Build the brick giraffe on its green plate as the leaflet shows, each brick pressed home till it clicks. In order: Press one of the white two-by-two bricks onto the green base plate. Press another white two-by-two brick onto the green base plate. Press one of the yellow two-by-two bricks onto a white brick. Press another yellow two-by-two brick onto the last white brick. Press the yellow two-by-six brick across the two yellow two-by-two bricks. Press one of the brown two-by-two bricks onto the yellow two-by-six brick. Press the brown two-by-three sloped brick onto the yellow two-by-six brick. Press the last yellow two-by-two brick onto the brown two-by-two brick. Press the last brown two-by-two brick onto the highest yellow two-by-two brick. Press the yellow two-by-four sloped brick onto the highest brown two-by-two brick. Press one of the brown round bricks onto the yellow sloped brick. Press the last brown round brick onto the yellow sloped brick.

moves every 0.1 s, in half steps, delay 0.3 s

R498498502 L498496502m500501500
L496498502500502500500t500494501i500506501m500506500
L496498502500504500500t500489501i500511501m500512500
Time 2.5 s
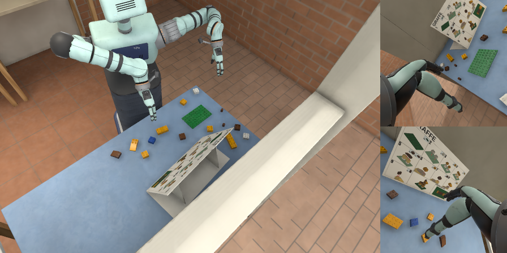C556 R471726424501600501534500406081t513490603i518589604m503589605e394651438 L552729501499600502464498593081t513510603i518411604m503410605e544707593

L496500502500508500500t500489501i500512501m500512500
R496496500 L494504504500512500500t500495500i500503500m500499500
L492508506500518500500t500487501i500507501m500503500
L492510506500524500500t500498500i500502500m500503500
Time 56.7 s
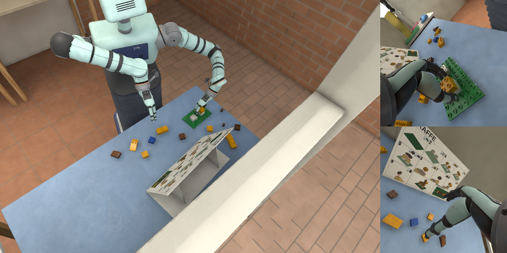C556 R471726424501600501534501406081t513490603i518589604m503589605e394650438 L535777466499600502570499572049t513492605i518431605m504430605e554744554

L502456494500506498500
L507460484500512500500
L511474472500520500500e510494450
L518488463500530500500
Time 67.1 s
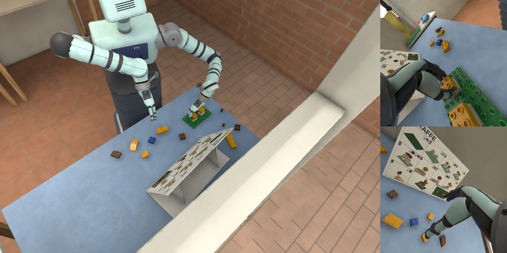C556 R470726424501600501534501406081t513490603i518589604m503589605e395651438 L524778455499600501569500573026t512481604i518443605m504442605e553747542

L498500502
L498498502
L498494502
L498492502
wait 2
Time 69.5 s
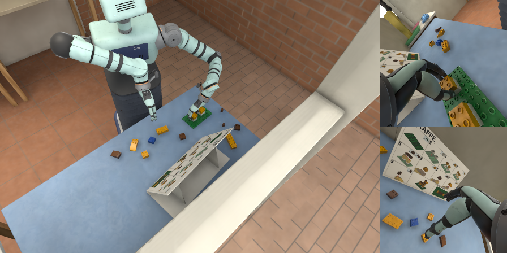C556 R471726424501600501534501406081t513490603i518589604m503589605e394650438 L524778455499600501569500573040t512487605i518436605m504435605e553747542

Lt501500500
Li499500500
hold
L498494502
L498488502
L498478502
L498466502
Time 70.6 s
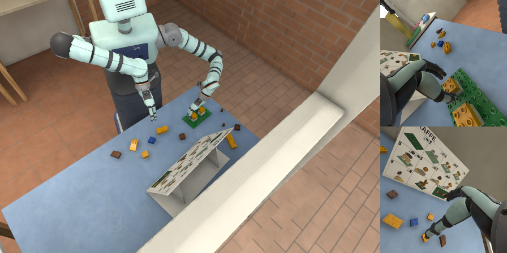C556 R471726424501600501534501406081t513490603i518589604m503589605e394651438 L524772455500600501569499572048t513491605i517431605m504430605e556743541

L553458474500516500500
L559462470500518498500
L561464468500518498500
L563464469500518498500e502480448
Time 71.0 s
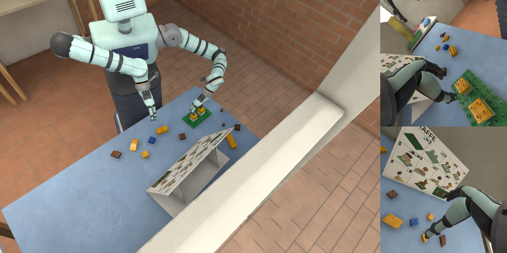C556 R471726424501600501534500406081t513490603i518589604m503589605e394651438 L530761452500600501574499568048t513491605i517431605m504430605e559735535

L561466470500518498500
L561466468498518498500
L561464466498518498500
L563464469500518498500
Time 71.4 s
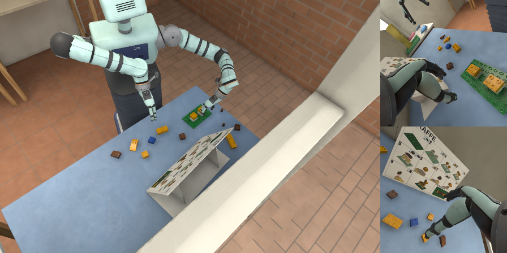C556 R471726424501600501534500406081t513490603i518589604m503589605e394651438 L545754445500600502582499557048t513491605i517431605m504430605e560730524

L561466470500516496500
L555468472500514496500
L545472478500514498500
L535478481500512498500
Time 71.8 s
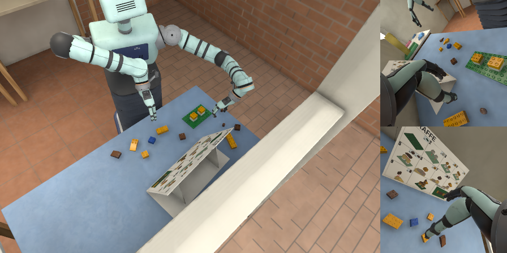C556 R471726424501600501534500406081t513490603i518589604m503589605e394650438 L559747437500600501590500544048t513491605i517431605m504430605e559721510

L527482487500508496500
L516488493
L506492498500502496500
hold
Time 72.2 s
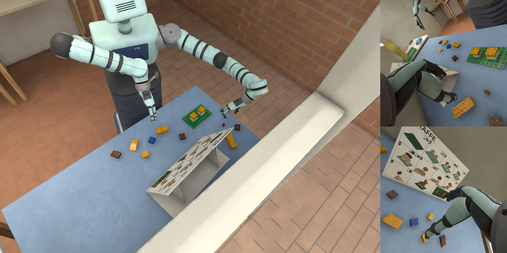C556 R471726424501600501534500406081t513490603i518589604m503589605e394650438 L569742432500600501594500535048t513491605i517431605m504430605e555713498

hold
hold
hold
hold
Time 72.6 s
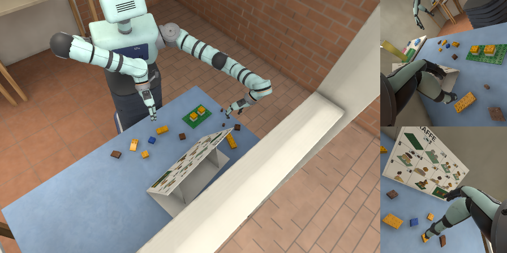C556 R471726424501600501534500406081t513490603i518589604m503589605e394650438 L571741431502600501594498534048t513491605i517431605m504430605e554711496

L494496502
hold
hold
hold
R498502500 L496502504
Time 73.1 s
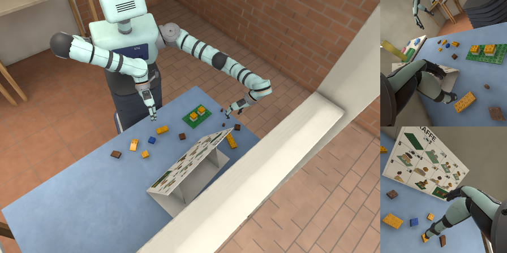C556 R471726424501600501534501406081t513490603i518589604m503589605e394650438 L571741431502600501594498534048t513491605i517431605m504430605e554711496

R498518500e503526486 L496518504e502522494
R498534500502500500500e503546478 L498534502e508544494
R498548498e503556474 L498548498502500502500e514556497
R500550496e503560474 L498552498e518558501
R498544498e503558476 L498546500e520558505
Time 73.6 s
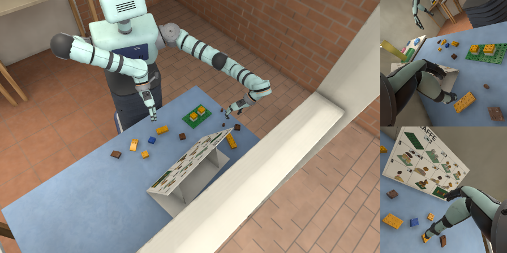C556 R471730424501600501534501406081t513490603i518589604m503589605e395655436 L571745432502600501594498534048t513491605i517431605m504430605e555717496

R496542504e503556476 L496540504e520556505
R496536506e503552478 L496534506e518552503
R496534504e503550480 L496532504e516548501
R498532502e503550480 L496532502e516544501
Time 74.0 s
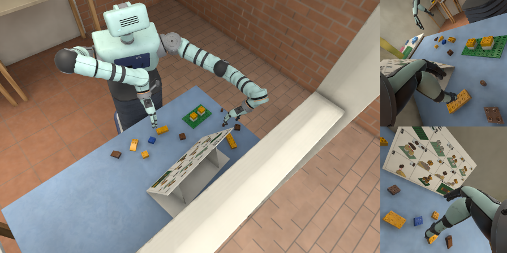C556 R471741423501600502534502406081t513490603i518589604m503589605e395668430 L571757431501600502594498534048t513491605i517431605m504430605e560730498

R498530502e501550480 L496528502e518540503
R498518504e497548482 L498516504498500500500e518536505
R496502506498500500500 L498498506
L496490506
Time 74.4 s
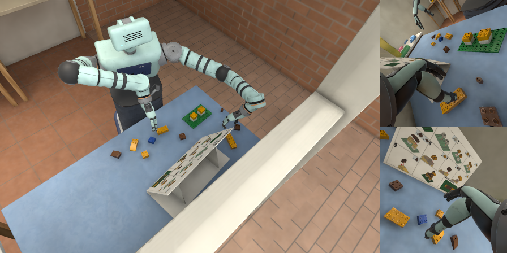C556 R471750423501600502535501406081t513490603i518589604m503589605e395678426 L571765431501600502594498534048t513491605i517431605m504430605e564740501

R496492506
L496500504
hold
hold
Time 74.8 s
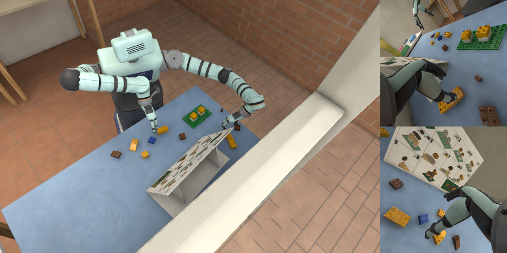C556 R470751424501600501534500406081t513490603i518589604m503589605e394680426 L571766431502600501594498534048t513491605i517431605m504430605e566741502

L498500496
L500500492
L505506480
L509512468
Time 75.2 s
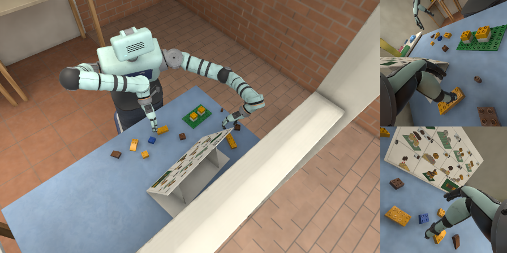C556 R471751424501600501534501406081t513490603i518589604m503589605e394681426 L571766431501600501594499534048t513491605i517431605m504430605e566741501

L510520460
L512524458
L507528470
L503530486
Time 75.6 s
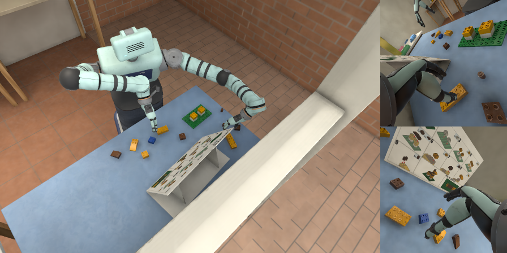C556 R470751424501600501534501406081t513490603i518589604m503589605e394681426 L573769426501600501594499534048t513491605i517431605m504430605e562742492

R498498502 L500526496
L498518500
L496508502
hold
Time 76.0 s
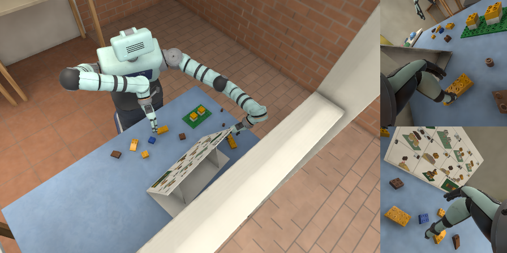C556 R471751424501600501534501406081t513490603i518589604m503589605e394681426 L575776420501600501594499533048t513491605i517431605m504430605e559743485

hold
L496498502
L496502502
L496508502
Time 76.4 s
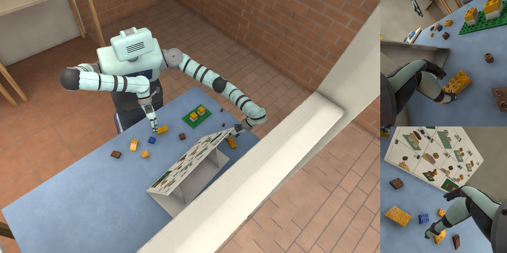C556 R471751424501600501534501406081t513490603i518589604m503589605e394681426 L575778419501600501594499534048t513491605i517431605m504430605e558744485

L498512502
L498514502
L496514504
L496510504
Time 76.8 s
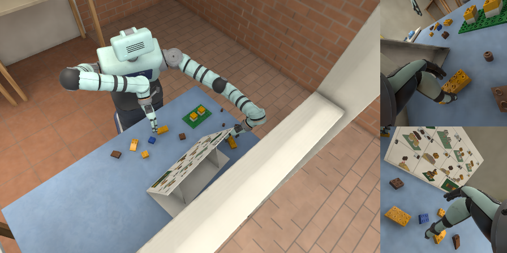C556 R471751424501600501534501406081t513490603i518589604m503589605e394681426 L575780419501600501594499534048t513491605i517431605m504430605e558745485

L496504502
hold
hold
hold
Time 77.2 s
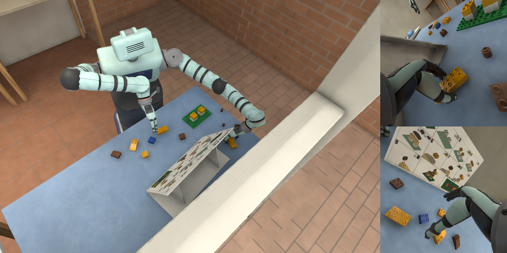C556 R471751424501600501534501406081t513490603i518589604m503589605e394681426 L575783419501600501594499534048t513491605i517431605m504430605e558746485

Lt500495500i500505500m500505500
hold
Lt500495500i500505500m500505500
Lt500496500i500505500m500505500
Lt500496500i500505500m500505500
Lt500496500i500505500m500505500
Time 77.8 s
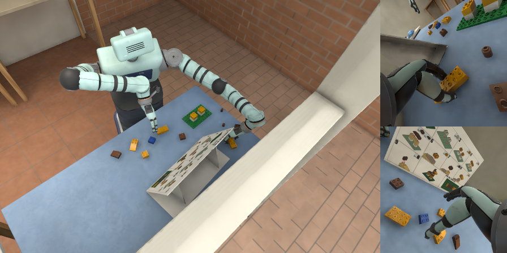C556 R471751424501600501534501406081t513490603i518589604m503589605e394681426 L575783419501600501594499534040t513487605i517435605m504434605e558746485

Lt500496500i500505500m500505500
Lt500495500i500505500m500505500
Lt500499500i500501500m500501500
Lt500493498i500504499m500502499
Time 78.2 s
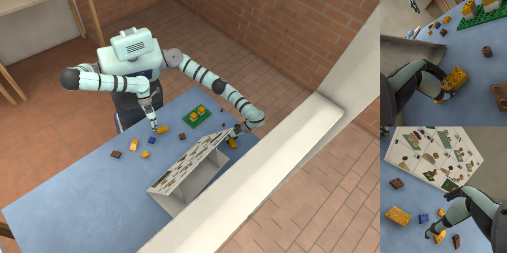C556 R471751424501600501534501406081t513490603i518589604m503589605e394681426 L575783419501600501594499534031t513483605i517440605m504440605e558746485

Lt501486497i500507498m500503498
Lt501482495i500510497m500505498
L496496504t501483496i500510497
Lt501483496i500511497m500507498
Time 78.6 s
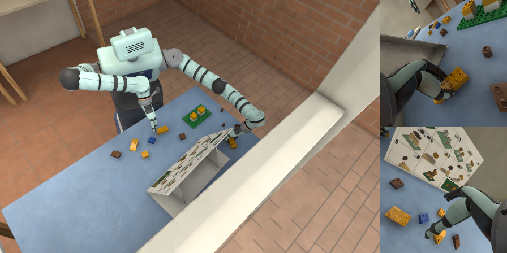C556 R471751424501600501534501406081t513490603i518589604m503589605e394681426 L575783419501600501594499534028t513482605i517442605m504442605e558746485

hold
hold
L496490502
L496482502
L498472504
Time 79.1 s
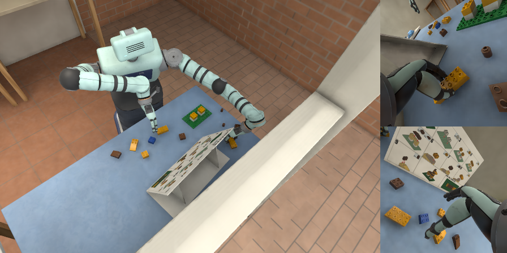C556 R471751424501600501534501406081t513490603i518589604m503589605e394681426 L575783419501600501594499534027t513481604i518442605m504442605e558746485

L496464506
L490456510
L483452517
L471460533500502500500
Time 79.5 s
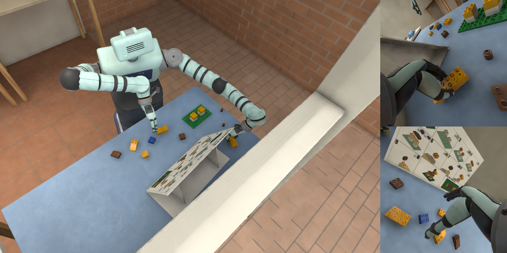C556 R471751424501600501534501406081t513490603i518589604m503589605e394681426 L575779419501600501594499534027t513481604i518443605m504442605e558744485

L458472548500504500500
L452478556500504500500
L448482558500504502500
L450484556500504502500
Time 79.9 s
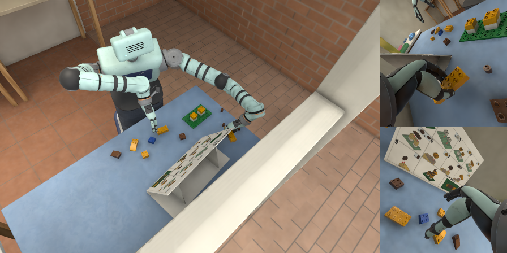C556 R471751424501600501534501406081t513490603i518589604m503589605e394681426 L570771426503600501595497532027t513481604i518443605m504442605e564744496

L456486550500504502500
L464488541502504504500
L471490533
L479492521500502502500
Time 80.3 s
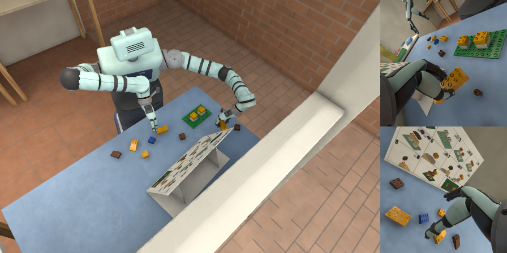C556 R471751424501600501534501406081t513490603i518589604m503589605e394681426 L559768438503600500595497530027t513481604i518443605m504442605e568744511

L487494513
hold
L496496504
hold
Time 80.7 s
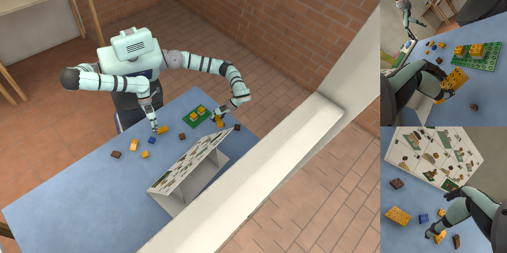C556 R471751424501600501534501406081t513490603i518589604m503589605e394681426 L555766442502600500596498528027t513481604i518443605m504442605e569742517

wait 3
L498496500
L500496500
hold
hold
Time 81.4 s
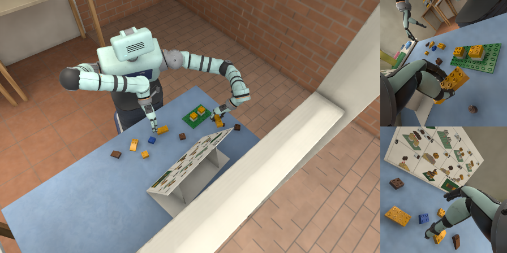C556 R471751424501600501534501406081t513490603i518589604m503589605e394681426 L555766443502600500596498528027t513481604i518443605m504442605e569742517

hold
R498492502 L496498502
R498486502 Le498496494
R496480502498500498500e498492500 L498498502t502483496i499511497m500506498e494492494
R496474504e500486500 Le492492494
R496472504e502478504 L498500502e490492494
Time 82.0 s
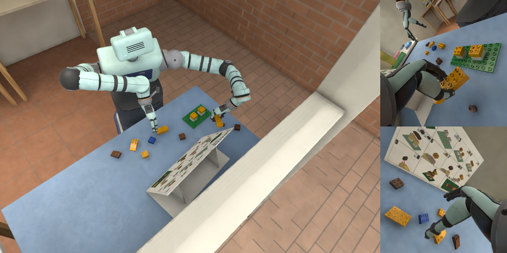C556 R471751424501600501535501406081t513490603i518589604m503589605e394680426 L555767442502600500596498528027t513481604i518443605m504442605e569742517

R496470502e502474508 Le488490492
R498466500e502470508 Le486488493
R498462500e502466510 Le484486493
R498458502e500462512 Le484484493
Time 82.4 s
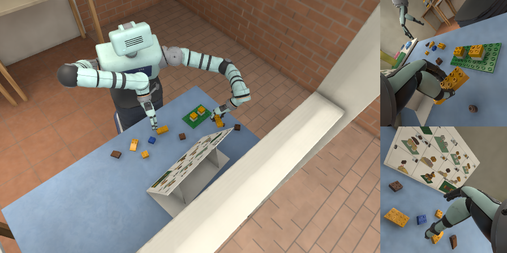C556 R470745424501600500535500406081t513490603i518589604m503589605e393674428 L555767443502600500596498528027t513481604i517443605m503442605e567739517

R496458502e500462512 Le482482493
R498458500e500462510 Le480480491
R498456500e502460512 Le478478491
R496458502e502460512 Le478478491
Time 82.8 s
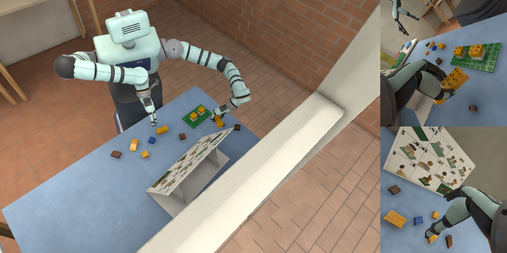C556 R470736424501600500534500406081t513490603i518589604m503589605e393665431 L555767442501600500596499528026t513481604i517443605m503442605e564735517

R496460502e502464510 Le478478491
R498460500e502466510 L496496502e480478489
R498462498e502468510 Le480480489
R498468500e502472508 L498496502e482482489
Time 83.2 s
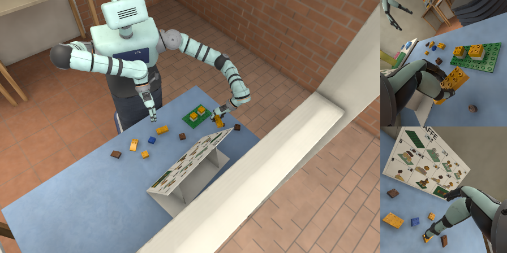C556 R470727424501600500535500406081t513490603i518589604m503589605e392656434 L555767443501600500596499528026t514481604i517443605m503442605e559730517

R498470500500500500500e502476506 L498494502e484482489
R498474500e502480504 Le486484489
R498478502e502484504 Le488486490
R496484502 L498494502
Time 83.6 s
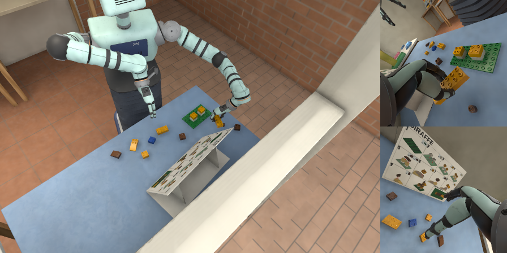C556 R471720424501600500534500406081t513490603i518589604m503589605e392649436 L555767443501600501596499528026t514481604i517443605m503442605e556725516

R498488500e500494502 Le494494492
R498494500 L498494500
hold
hold
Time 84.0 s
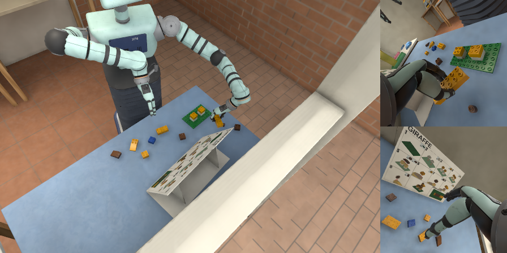C556 R470717424501600500534500406081t513490603i518589604m503589605e392646437 L555767443501600500596498528026t514481604i517443605m503442605e554723516

hold
hold
L496494504500502500500
L492494506500506500500
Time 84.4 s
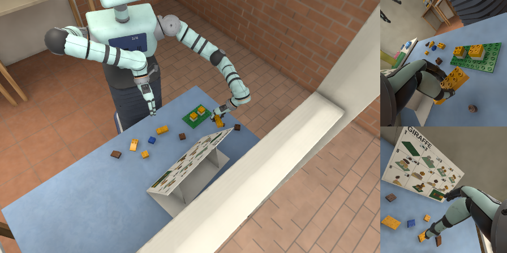C556 R471716424501600500534500406081t513490603i518589604m503589605e392645437 L555767442502600500596498528026t514481604i517443605m503442605e554723515

L488494508500512500500
L486494509500516500500
L481494513500520500500t500483496
L475494517500526500500
L471496519502530500500
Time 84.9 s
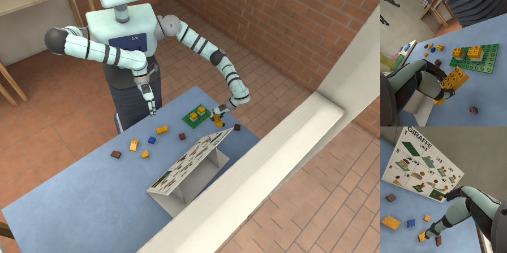C556 R471716424501600500534500406081t513490603i518589604m503589605e392645437 L554766444501600500598499522026t514481604i517443605m503442605e554723515

L471496519502532498500
L471494521500532500500
L471494521500532500500
L471494521500534500500
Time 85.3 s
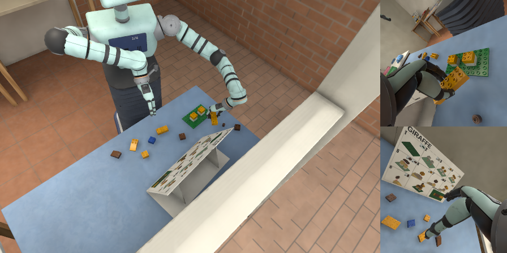C556 R471716424501600500534500406081t513490603i518589604m503589605e392645437 L548766447502600501600498502026t513481604i517443605m503442605e554723515

L469494521500534500500
L469496521502532500500
L471496521502532500500
L471496521500534500500
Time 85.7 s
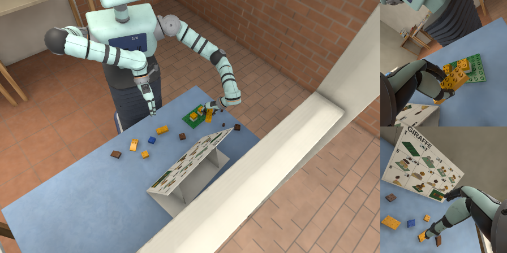C556 R471716424501600500534500406081t513490603i518589604m503589605e392645437 L542766452502600500597498476026t513481604i517443605m503442605e554722515

L471496521500534500500
L469494521502532500500
L471494519502532500500
L473496517500530502500e502488490
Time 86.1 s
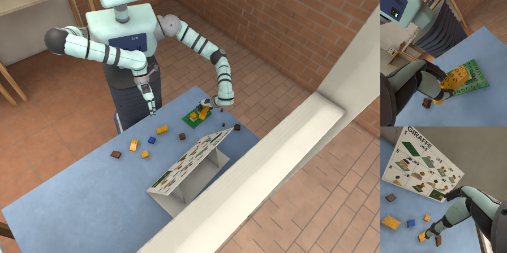C556 R471716424501600500534500406081t513490603i518589604m503589605e392645437 L536766456502600499588497452026t513481604i517443605m503442605e554721515

L475500517500526502500
L483508513500518500500
L490516506500510500500e494504492
L494516504
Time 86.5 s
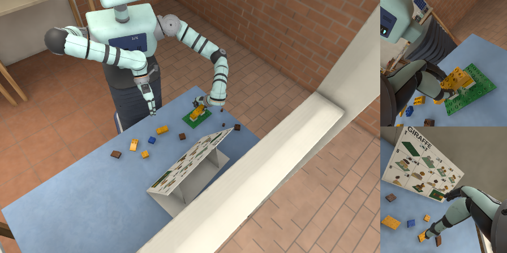C556 R471716424501600500534500406081t513490603i518589604m503589605e392646437 L530766460502600499574498433026t513481604i517443605m503442605e555720514

L498512502
hold
hold
hold
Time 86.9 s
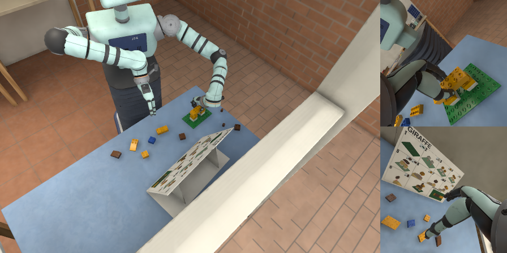C556 R471716424501600500534500406081t513490603i518589604m503589605e392645437 L528770461502600499569498428026t513481604i517443605m503442605e554721514

L500498502
L502500502502498500500
hold
L500498502500498500500
L500498502500498500500
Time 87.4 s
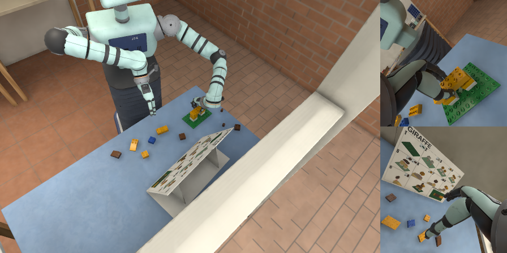C556 R471716424501600500534500406081t513490603i518589604m503589605e392645437 L529771461502600499570498428026t513481604i517443605m503442605e554721514

L498498502
hold
hold
hold
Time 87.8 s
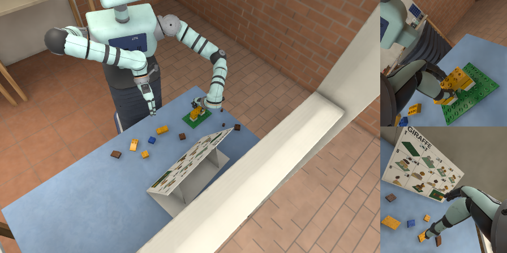C556 R471716424501600500534500406081t513490603i518589604m503589605e392645437 L529771462501600500571499429026t513481604i517443605m503442605e554721514

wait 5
L496496500
L494498500
hold
L498498502
L498500502
L498500502
